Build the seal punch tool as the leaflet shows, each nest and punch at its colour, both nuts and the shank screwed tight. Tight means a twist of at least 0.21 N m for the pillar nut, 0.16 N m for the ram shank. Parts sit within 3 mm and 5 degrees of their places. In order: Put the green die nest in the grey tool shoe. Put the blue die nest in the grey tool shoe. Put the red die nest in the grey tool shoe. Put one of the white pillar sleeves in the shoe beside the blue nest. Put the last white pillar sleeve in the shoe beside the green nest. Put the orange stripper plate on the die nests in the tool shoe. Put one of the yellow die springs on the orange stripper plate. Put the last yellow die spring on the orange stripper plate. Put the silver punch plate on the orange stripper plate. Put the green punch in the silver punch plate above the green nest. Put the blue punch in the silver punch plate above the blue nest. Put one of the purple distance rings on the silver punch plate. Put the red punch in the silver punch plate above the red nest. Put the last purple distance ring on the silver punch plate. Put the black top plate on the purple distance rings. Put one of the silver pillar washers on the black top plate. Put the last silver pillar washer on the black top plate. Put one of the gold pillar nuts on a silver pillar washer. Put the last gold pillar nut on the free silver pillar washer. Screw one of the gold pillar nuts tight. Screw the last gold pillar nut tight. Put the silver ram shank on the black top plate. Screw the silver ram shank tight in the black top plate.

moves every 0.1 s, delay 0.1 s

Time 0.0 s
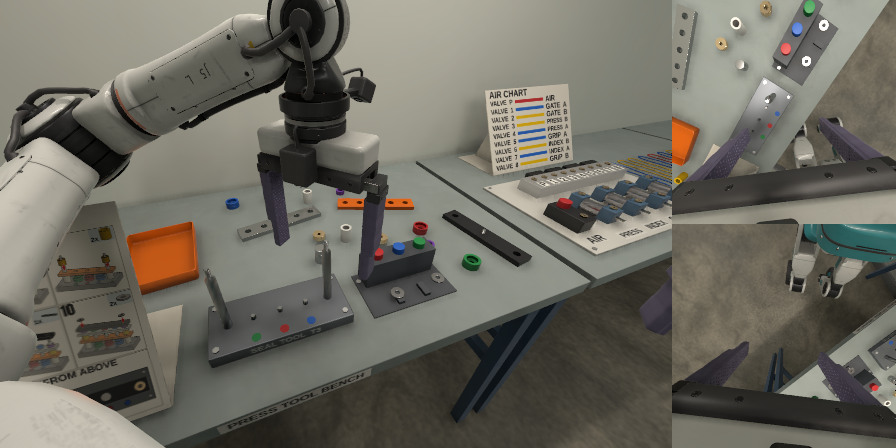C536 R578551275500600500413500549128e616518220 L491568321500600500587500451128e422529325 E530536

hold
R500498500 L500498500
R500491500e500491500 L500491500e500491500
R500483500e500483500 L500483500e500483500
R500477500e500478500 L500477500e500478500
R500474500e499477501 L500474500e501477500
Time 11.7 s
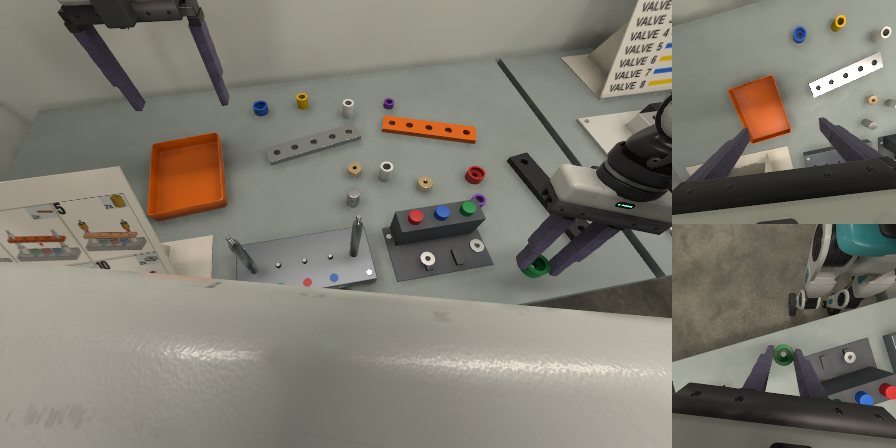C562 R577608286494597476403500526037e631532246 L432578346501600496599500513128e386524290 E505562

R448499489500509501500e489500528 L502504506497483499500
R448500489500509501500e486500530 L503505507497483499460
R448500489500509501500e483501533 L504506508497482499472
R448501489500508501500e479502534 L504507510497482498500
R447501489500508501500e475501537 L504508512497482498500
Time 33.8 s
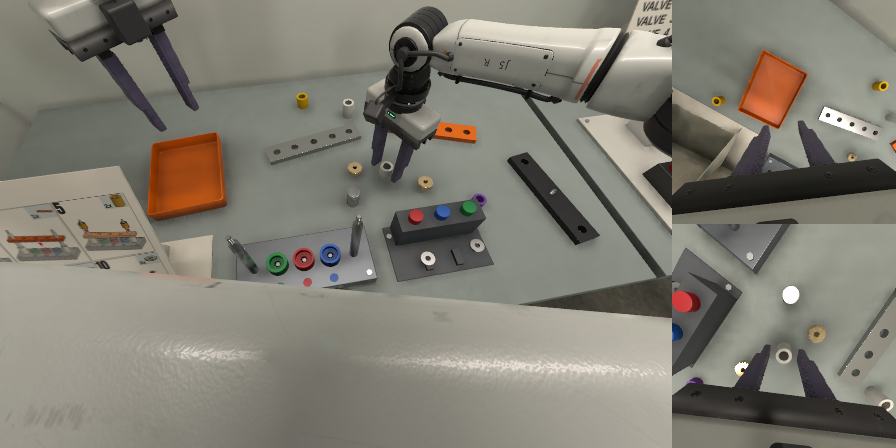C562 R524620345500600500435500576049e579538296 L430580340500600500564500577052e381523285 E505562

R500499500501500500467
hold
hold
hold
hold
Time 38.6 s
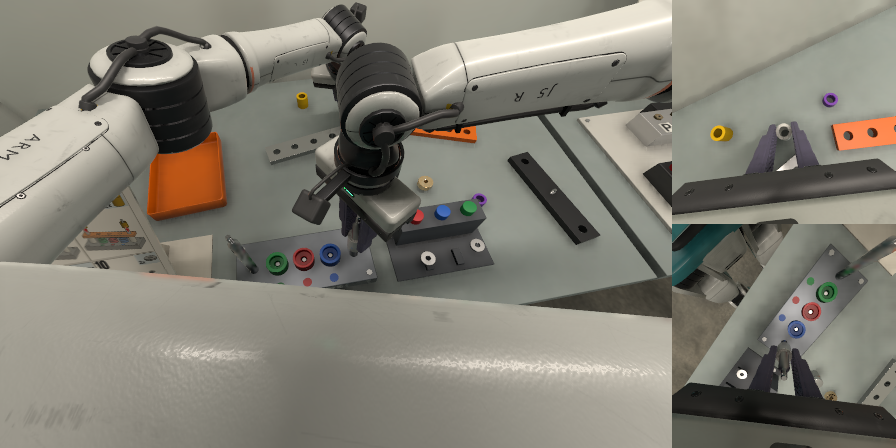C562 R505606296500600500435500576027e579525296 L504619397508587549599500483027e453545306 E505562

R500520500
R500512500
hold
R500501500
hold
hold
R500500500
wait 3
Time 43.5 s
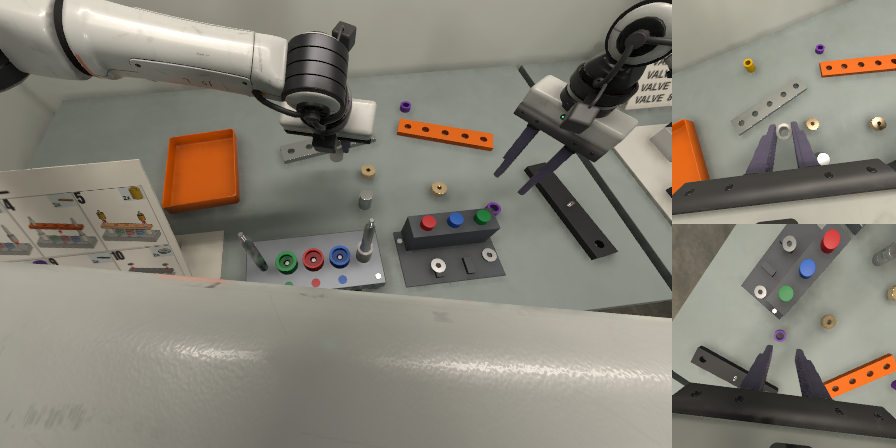C562 R580607328500600501435500576042e621530266 L497602346508587549599500484027e418529307 E505562

B506501567
B506501565
L499500500 B505500559
B504500550
R501500499 L501500499 B503500537
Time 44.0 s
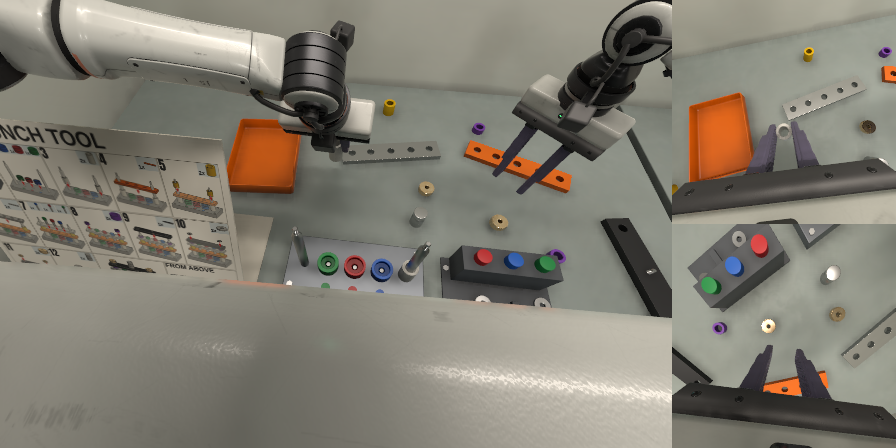C562 R580607328500600500435500576042e621530266 L497602346508587549599500483027e418529307 E505562

R501500499 B502500521
hold
R502500499 L502500500
hold
hold
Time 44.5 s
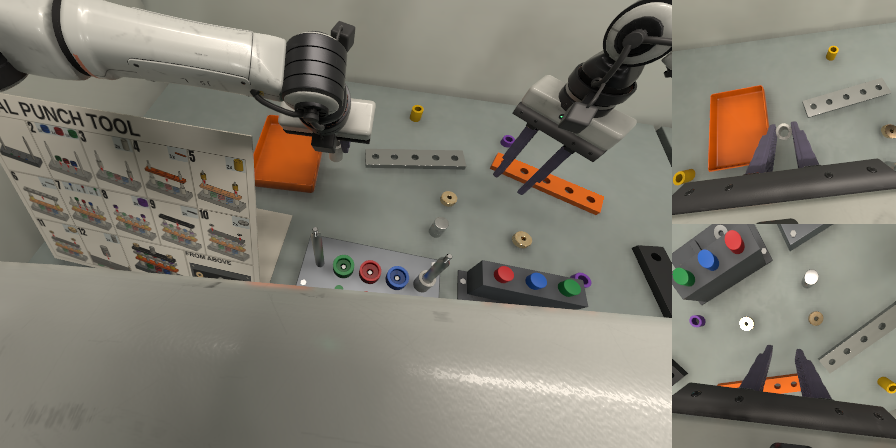C562 R580607328500600500435500576042e621530266 L497602346508587549599500483027e418529307 E505562

hold
R503493501 L500492500
R507487502500501500500 L500483498
R512489505500506500500 L499472489500499500500
R516496507500511500530 L497467480500497500500
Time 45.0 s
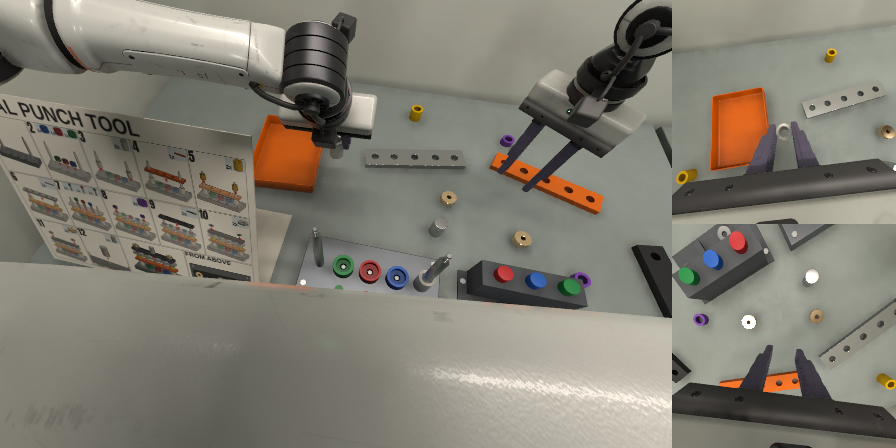C562 R581604329500600501436500577042e621529265 L497599346508587549599500483027e417528307 E505562

R514501506500514500500 L496474480500492500500
R511502505500517500500 L496486483500486501500
R510502505500518500500 L496491481499483501500
R511503505500518500500 L496491478499482500500
R512504505500518500500 L495490474500482500500
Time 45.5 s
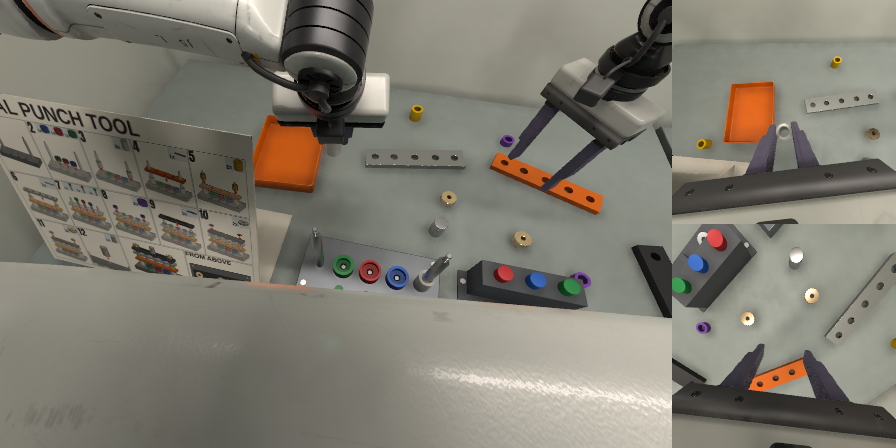C562 R588604332500600500459500591072e622530265 L495587336499587550600500502027e421521307 E505562

R513504506500517500500 L495490470500483500500
R515504506500517499500 L495490469500483500500e520482499
R516505507500518499500 L495490469500483501500e523469495
R516506507500518500500 L495490469499482501500e523465492
R516506506500518500500 L495490469499482500500e521466489
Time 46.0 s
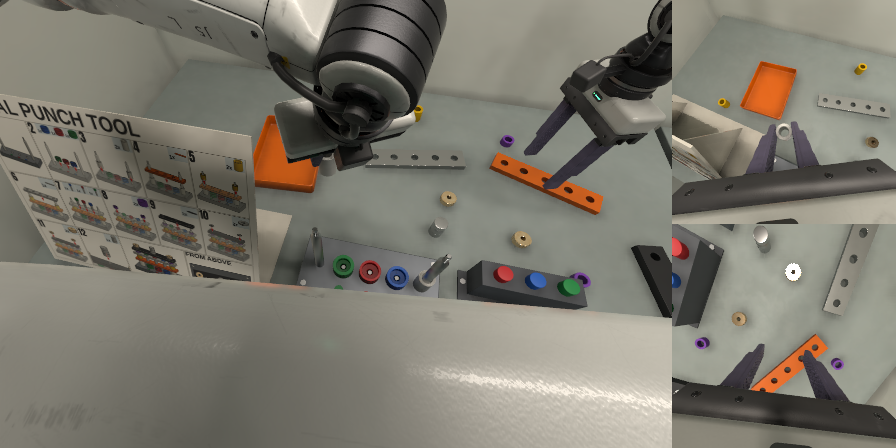C562 R596606335500600500492500600072e621531265 L492582320483586548594500534027e432512307 E505562

R514505506501517500500 L495490469499483500500e520466487
R513504506501517500500 L495490469500483500500e518473488
R513504505500518500500 L495491473500482500500e516479489
R511505505500518500500 L496494477499482500500e514480488
R510505505500517499500 L496495479499484500500
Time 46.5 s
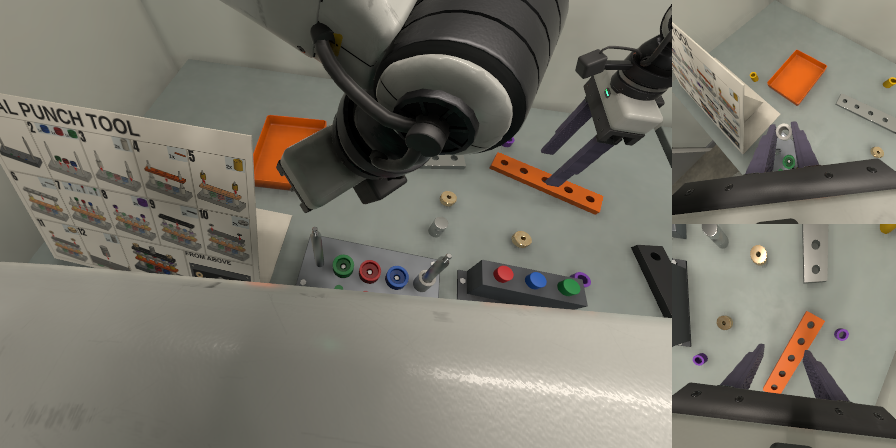C562 R604609338500600500526500596072e621532266 L490576303468586539577500563027e443496301 E505562

R510506504500517499500 L497496478500487500500
R513511506500514500500 L498499481500493500500
R517516508501510500500 L498503486
R513519506501506500500 L499503493
R506517502 L500502497
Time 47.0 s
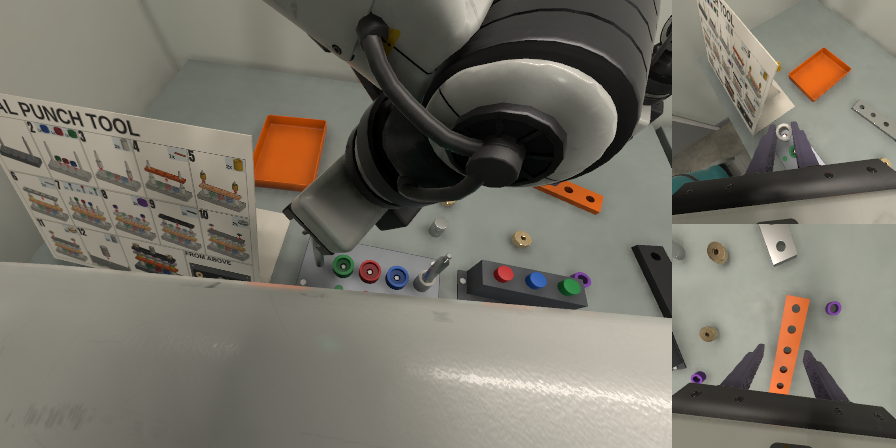C562 R611614342500600500552500585072e619534268 L488575293461586532564500577027e448492297 E505562

R502510501
R501504501
hold
hold
hold
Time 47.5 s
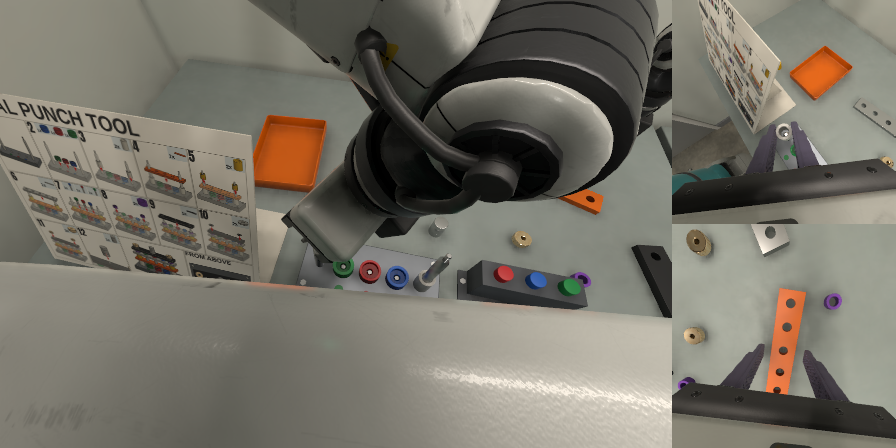C562 R613619342500600500554500584072e619537269 L488576292461586532564500577027e449492298 E505562

R500504499 L500505500
R500508499 L501511500500499499500
R501512499 L501515501
R501514499 L500518501
R501512500 L500524500
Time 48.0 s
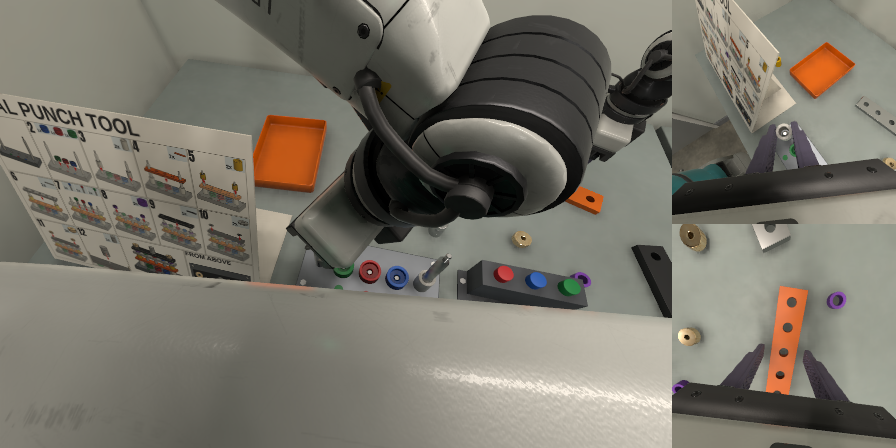C562 R613623342500600500554500584072e618538269 L488581292462587532563500577027e450494299 E505562

R501507500500500499465 L500531500
R500503500 L500534500
L500535500
L500535500
R500500500 L500534500
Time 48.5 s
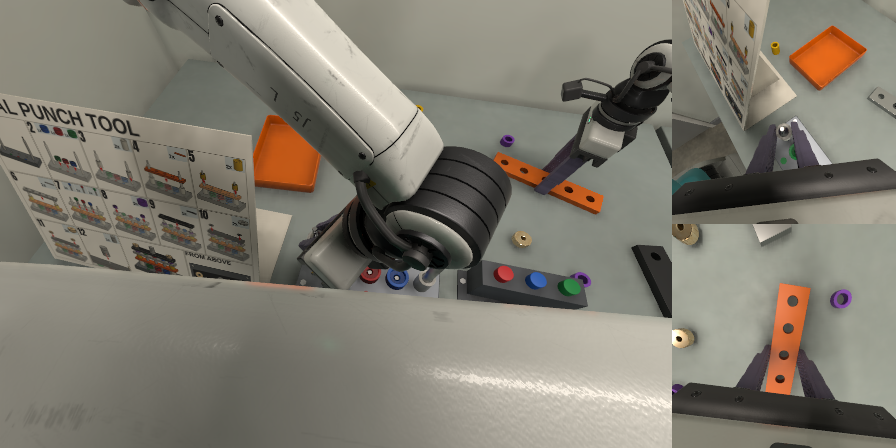C562 R613626342501600500554499584047e618539270 L488598292461587532563500577027e455503302 E505562

L500532500e511515502
L501528499
L501519499
L500511500
L500505500
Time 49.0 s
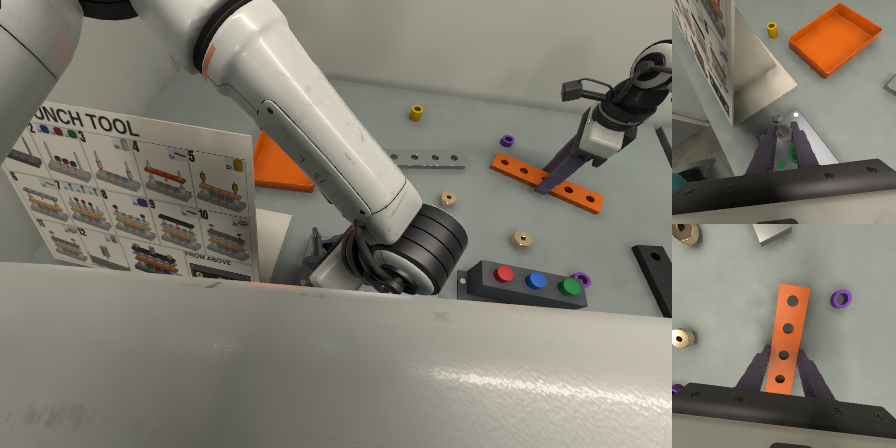C562 R613626342501600500554500584048e618539270 L488613292462587532563500577027e461512303 E505562

hold
hold
L500500500500501500515
hold
hold
hold
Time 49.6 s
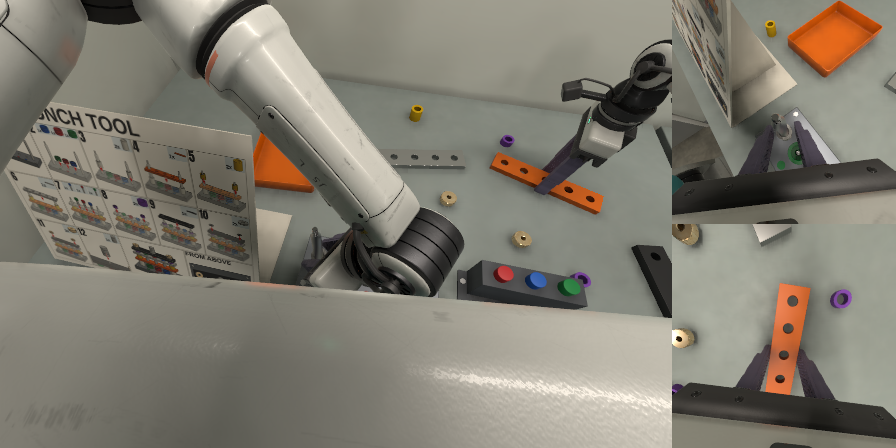C562 R613626342501600500554500584048e618539270 L488614292462587532564500577042e461512303 E505562

R500496500 L500495500
R500488500 L500487500
R496475498 L500474500
R490462494e507480493 L499460500
R479459489500498500500 L499451500500499500500
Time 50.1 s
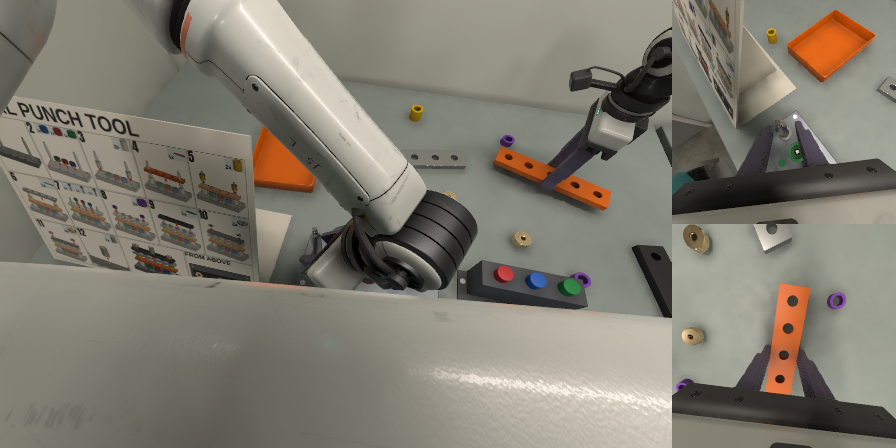C562 R612619341501600500554499584048e619537268 L488605292462587532564499577042e459509302 E505562

R468466483499496501500 L499448500
R461475479499495501500 L500453506499501500500
R458481477500495500500 L501462516498504499500
R456484476500495500500 L502479528496508497508
R456484477499496501500 L504498540494511494500
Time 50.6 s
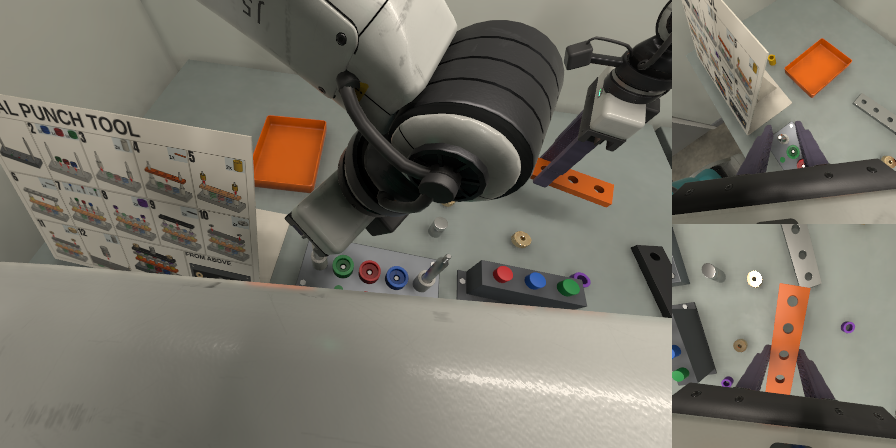C562 R593604331501600501547499588048e623530263 L489581297465588531567500574042e447496300 E505562

R456484477499496501500 L504511546492513493500
R455485477499495501500 L504516548492514493500
R455485476499495501500 L503516546492515493500
R456484476499496500500e492490511 L500515542492515494500
R456484477500496500500e490489513 L495514538492515494500e476517502
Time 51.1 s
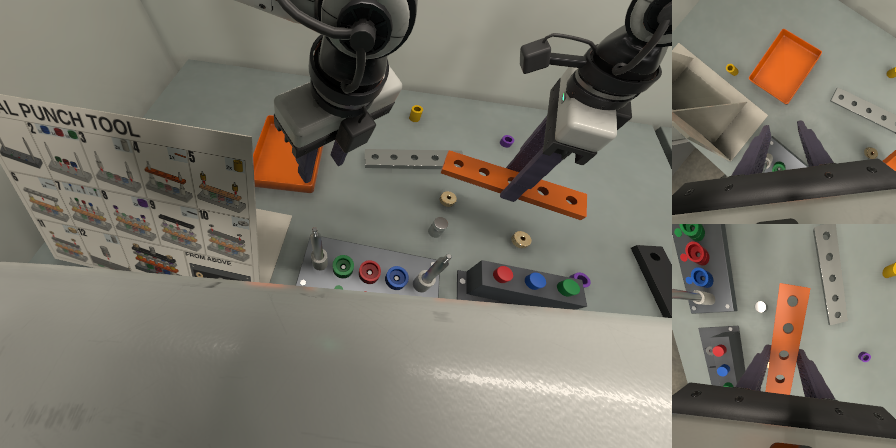C562 R569595317500600500540500592048e622527264 L490587321484596523584501554050e429505304 E505562

R455484476500495501500e487490516 L488514535491515495500
R455484476499495501500 L477512529491514495500
R456485476499496501500 L464512519491514496500
R456484477500495501500 L456509510491514496500
R456484476500495500500 L453507505491514497500
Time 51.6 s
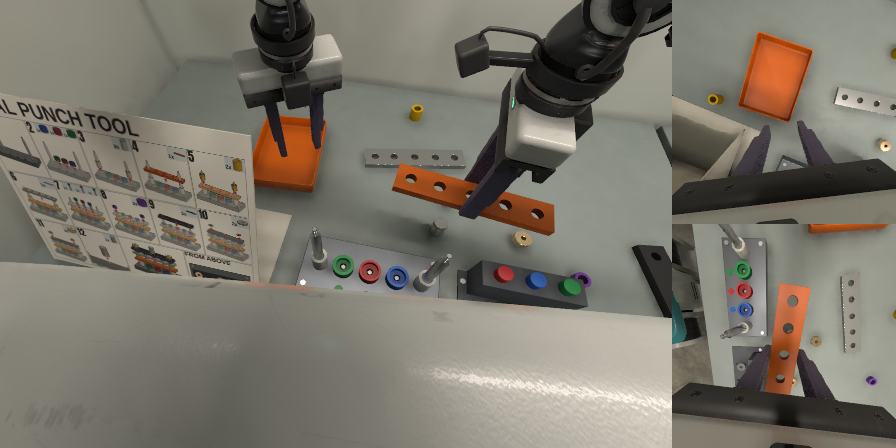C562 R545587304500600500532500595048e614521273 L478594336498600508595500530050e413514304 E505562

R456485476500495500500 L452506503490514498500
R456487476499495501500e467485523 L451506502490514499500
R456489477499496501500e465485522 L451506502490514500500
R456491477500496501500e462488521 L449506503489515500500
R465497481500496501500e468493516 L451507503489515501500
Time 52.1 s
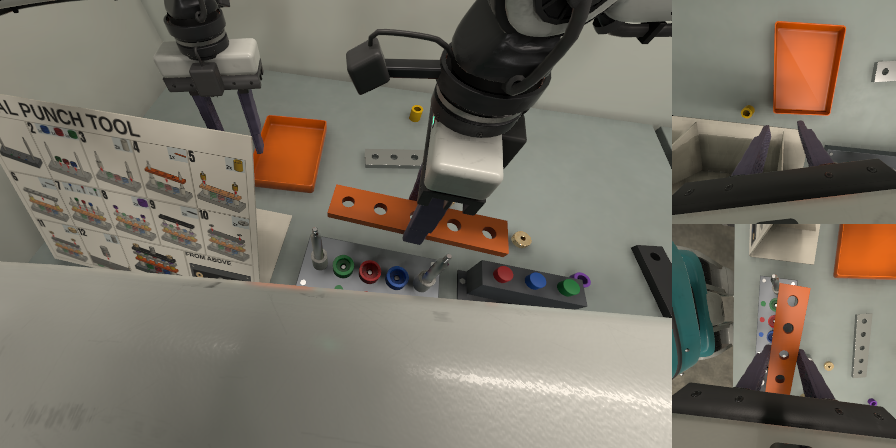C562 R521580291500600500524500597048e598514286 L451597338501599489600500504050e395521297 E505562

R478504488e479499510 L456507502490514501500
R490506495e490502505 L465516501492512502500
R497504498e497500501 L473530502495507502500
L483534502
L493527501
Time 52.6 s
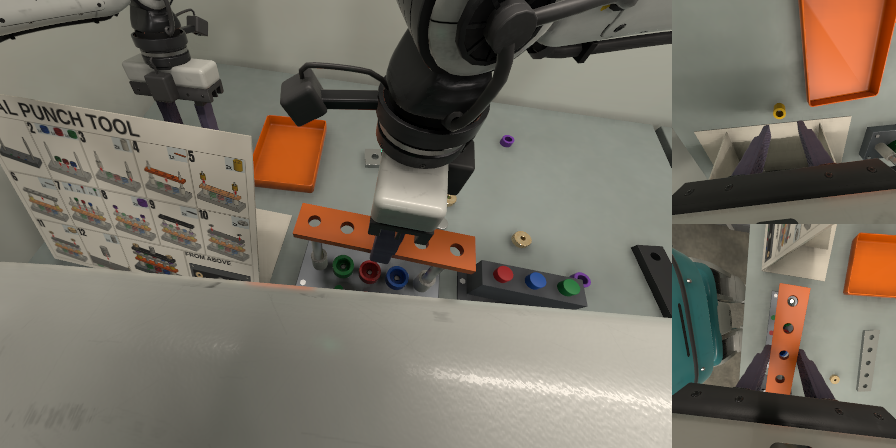C562 R512582286500600500521500598048e587512291 L431608339496596474599500484050e392527295 E505562

L499516500
L501507500
hold
L500500500
L500500500
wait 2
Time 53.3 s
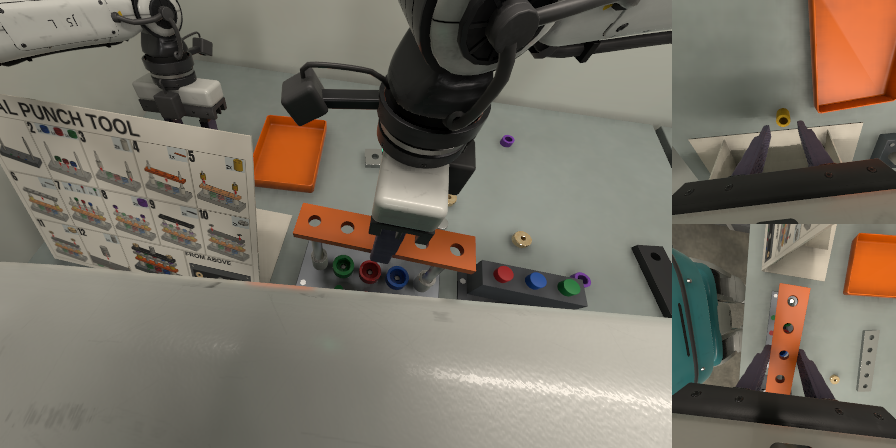C562 R512582286499600500521500598048e587512291 L430614339496597474599500484050e392530296 E505562

R499501500 L500505500
R499504501500499499500 L500511500
R499508501 L500516500
R499512500 L500517500
R500518499 L500514500
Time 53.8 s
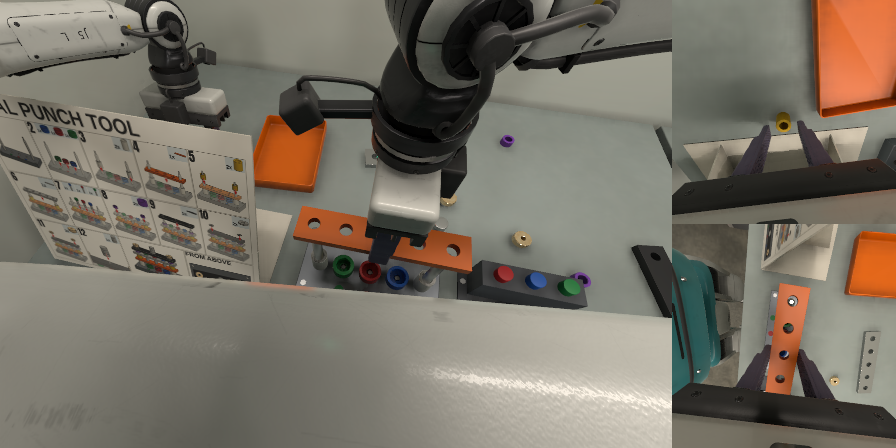C562 R512585287500600500520500598048e586513291 L430619339496597474599500484050e393532296 E505562

R500524499 L500509500500500500468
R500531500
R500535501 L500501500
R500534500
R500531500
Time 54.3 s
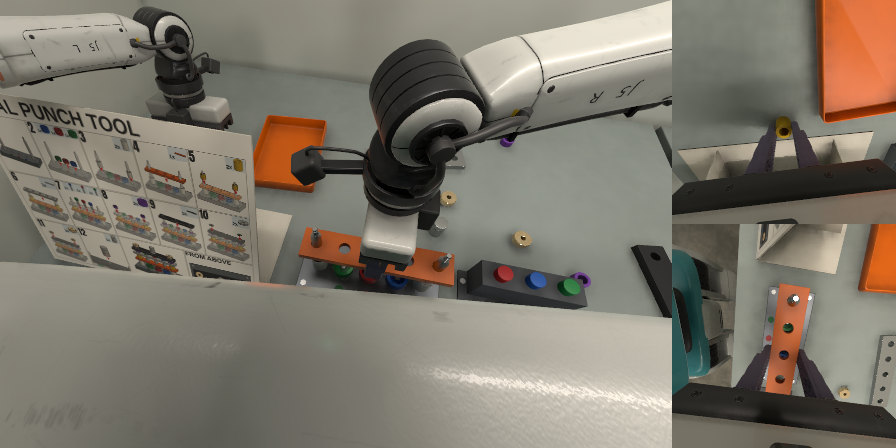C562 R512601287501600499521500598048e585521294 L430622339496597474599500484028e394534297 E505562

R500522500
R500512500
hold
R500501500
hold
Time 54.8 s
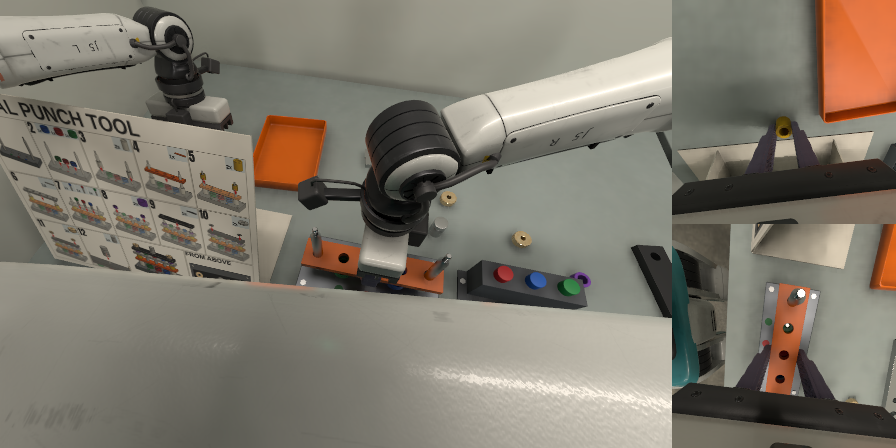C562 R512610287500600500521500598048e585528294 L430622339496597474599500484028e394534296 E505562

hold
R500499500500500500500
hold
hold
hold
R500500500500500500514
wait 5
R500497501 L501497500
R501490502 L501489500
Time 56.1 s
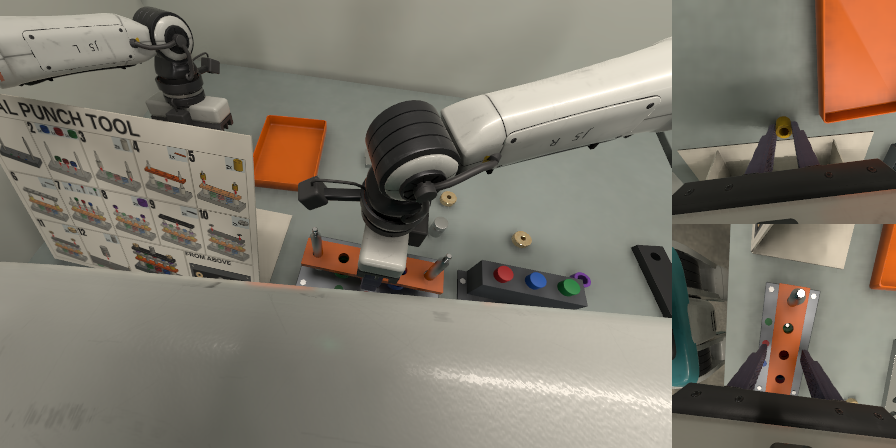C562 R512610287500600500521500598062e585528294 L430622339496597474599500484028e394534296 E505562

R503484509500502501500 L504478500
R508484523501507503500 L512466499
R512489537501510505488 L524462498500501500500
R515496546501511505500 L538469497500502500500
R516501548502511505500 L547479496499502500500
